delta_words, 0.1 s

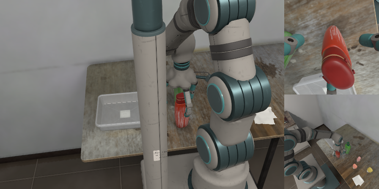R 109 783 908, 0 100 0, -71 0 -70, 111, tips 0 -65 179, 57 33 178, -57 33 178. Camera 902, -4 62 78, 100 6 0

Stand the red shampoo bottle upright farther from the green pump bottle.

R right 1 down 9 near 1 tipaway 0 open 1t500500500i500500500m500500500
